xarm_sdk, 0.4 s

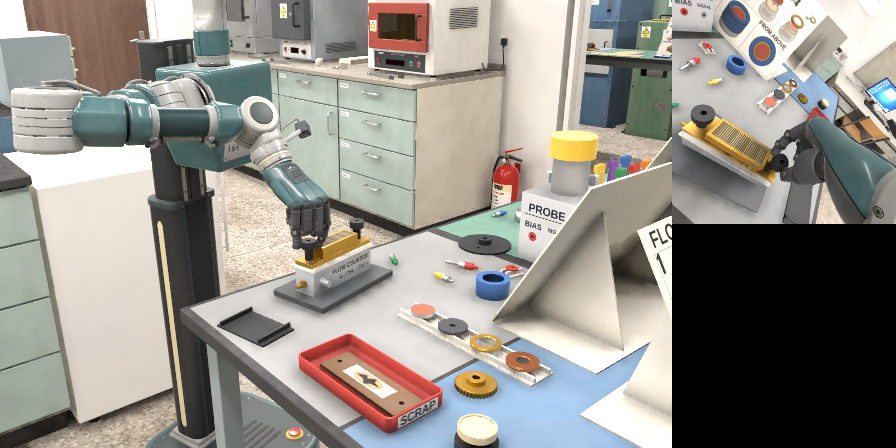R 439 -198 112, 0 0 -100, 99 -11 0, 2, tips 0 34 125, 29 57 126, 7 45 69, -10 41 63, -21 40 56. Base. Camera 1084 -1032 524, -54 77 -34, 82 57 -2
arm.set_servo_cartesian([439.0, -198.4, 112.1, -180.0, -0.1, 83.8])
arm.set_gripper_position(21)
arm.move_thumb(0.3, 33.6, 125.1)
arm.move_index(29.3, 57.2, 125.8)
arm.move_middle(6.6, 44.7, 69.5)
arm.move_ring(-10.0, 41.1, 62.5)
arm.move_little(-21.4, 40.5, 56.0)
base.move(0.0, 0.0, 0.0)

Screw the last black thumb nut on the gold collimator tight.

arm.set_servo_cartesian([439.3, -198.4, 112.0, -180.0, -0.1, 83.8])
arm.set_gripper_position(5)
arm.move_thumb(12.3, 37.5, 124.2)
arm.move_index(22.9, 51.4, 122.9)
arm.move_middle(6.6, 44.7, 68.6)
arm.move_ring(-10.1, 41.0, 62.7)
arm.move_little(-21.0, 40.5, 56.0)
